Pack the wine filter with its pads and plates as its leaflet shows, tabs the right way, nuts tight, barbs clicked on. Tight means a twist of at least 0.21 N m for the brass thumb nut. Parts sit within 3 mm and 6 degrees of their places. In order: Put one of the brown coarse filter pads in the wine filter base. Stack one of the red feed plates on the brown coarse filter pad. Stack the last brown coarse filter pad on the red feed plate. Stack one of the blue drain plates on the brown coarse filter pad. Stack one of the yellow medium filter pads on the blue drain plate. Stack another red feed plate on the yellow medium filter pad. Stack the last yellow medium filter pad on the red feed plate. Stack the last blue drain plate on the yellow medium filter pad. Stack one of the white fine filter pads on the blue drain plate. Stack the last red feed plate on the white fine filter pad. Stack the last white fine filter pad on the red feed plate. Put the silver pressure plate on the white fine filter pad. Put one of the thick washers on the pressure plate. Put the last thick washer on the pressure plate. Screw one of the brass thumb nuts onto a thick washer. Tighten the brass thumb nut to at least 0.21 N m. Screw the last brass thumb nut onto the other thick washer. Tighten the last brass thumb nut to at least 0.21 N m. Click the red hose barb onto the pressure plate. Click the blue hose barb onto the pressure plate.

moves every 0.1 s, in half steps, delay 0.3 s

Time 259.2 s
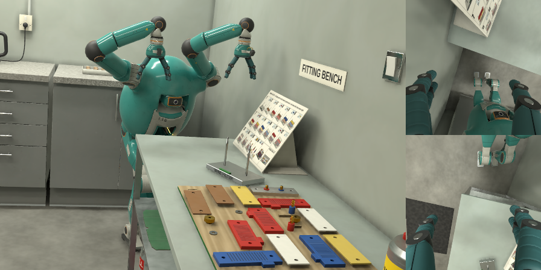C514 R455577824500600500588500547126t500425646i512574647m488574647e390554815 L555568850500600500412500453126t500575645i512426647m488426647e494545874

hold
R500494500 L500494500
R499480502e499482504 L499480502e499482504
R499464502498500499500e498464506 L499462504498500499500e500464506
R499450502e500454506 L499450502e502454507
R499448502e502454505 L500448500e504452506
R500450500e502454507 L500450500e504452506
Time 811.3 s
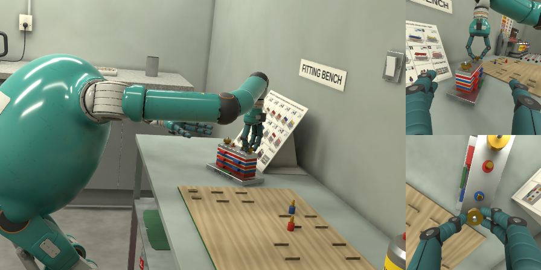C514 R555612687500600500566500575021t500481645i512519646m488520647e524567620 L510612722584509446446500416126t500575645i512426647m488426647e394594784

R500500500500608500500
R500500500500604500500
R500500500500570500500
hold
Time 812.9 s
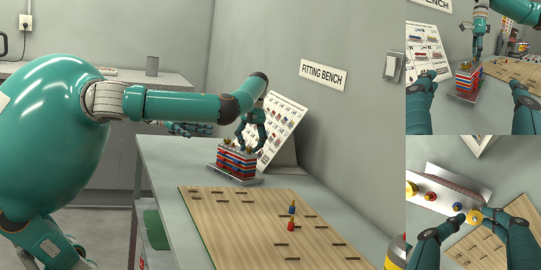C514 R555612687500600500589500455030t500477646i512524646m488524647e524568621 L510612722584509446446500416126t500575645i512426647m488426647e394594784

R500500500500496500500
R501500498500460500500
R501500498500418500500e501492496
R501500498500396500500
R501500498500392500500
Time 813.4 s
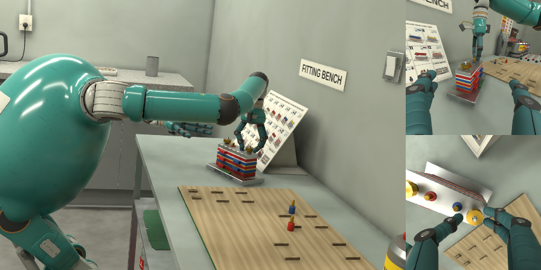C514 R555612687500600500590500456035t500473646i512526646m488525647e524568621 L510612722584509446446500416126t500575645i512426647m488426647e394594784

R501500498500390500500
R501500498500390500500
R501500498500392500500e501494498
R503502499500396500500
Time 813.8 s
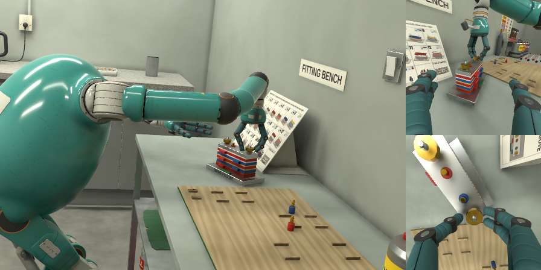C514 R555612687500600500597500523036t500473646i512526646m488526647e524567620 L510612722584509446446500416126t500575645i512426647m488426647e394594784

R502500501500432500500
R500500500500474500500
hold
R500500500t500504500i500497500m500496500
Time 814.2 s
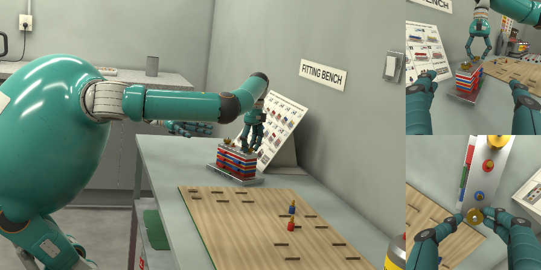C514 R556612686500600500559500581036t500473646i512526646m488526647e524567620 L510612722584509446446500416126t500575645i512426647m488426647e394594784

Rt500506500i500496500m500495500
Ri500496500m500495500
Rt500506500i500496500m500495500
Ri500496500m500496500
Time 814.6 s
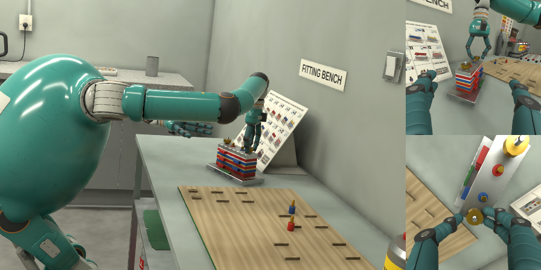C514 R556612686500600500541500591034t500474646i512525646m488525647e524567620 L510612722584509446446500416126t500575645i512426647m488426647e394594784

Rt500501500i500499501m500499500
Rt500504498i500498499m500497498
Rt500508497i500495498m500494498
R500500500500504500500t500510496i500493497m500492497
R500500500500540500500i500494498
R499500502500582500500t500510497
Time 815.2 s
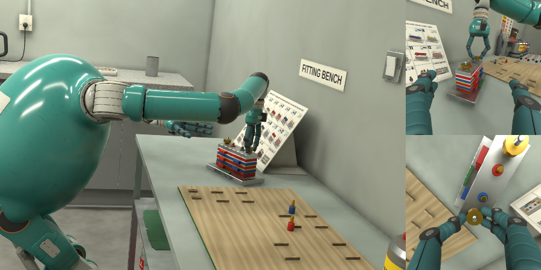C514 R556612686500600500541500591023t500480646i512521647m488520646e524567620 L510612722584509446446500416126t500575645i512426647m488426647e394594784

R499498502500604500500e499498502
R501498503500608500500
R501498503500610500500
R501500503500610500500
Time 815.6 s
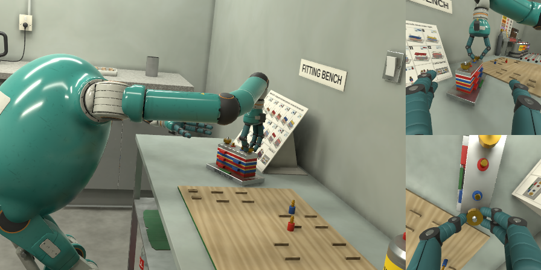C514 R556612687500600500573500568021t500481645i512520646m488519646e524567620 L510612722584509446446500416126t500575645i512426647m488426647e394594784

R501500503500610500500e500498500
R502498501500604500500t500508497i500496499m500495499
R502498501501568498500t500503499i500498500m500498500
R502500501501526498500t500499500i500501500m500501500
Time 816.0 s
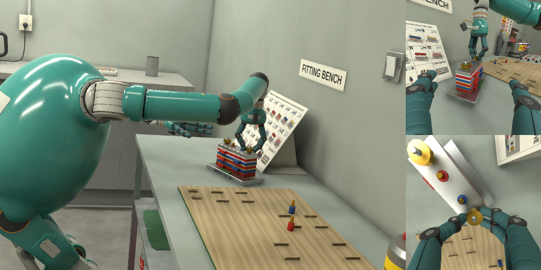C514 R555612687500600500600500494021t500481646i512519646m488519646e524568621 L510612722584509446446500416126t500575645i512426647m488426647e394594784

Rt500498500i500502500m500502500
R502500501500500500500t500497500i500504500m500503500
Rt500496500i500505500m500504500
R500500500t500494500m500504500
